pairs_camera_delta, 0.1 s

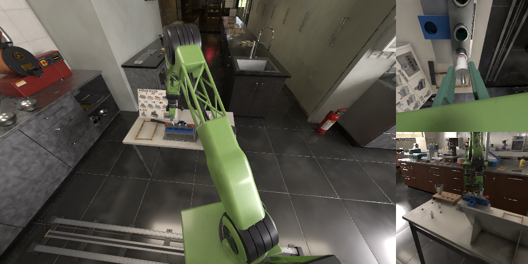R -221 -104 1111, -16 71 69, 16 71 -69, 28. Base. Camera 938, 0 -69 -72

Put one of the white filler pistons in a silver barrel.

position x=+0 y=+12 z=+13 rotation rx=+0.0 ry=+0.0 rz=+0.0 grip=-12
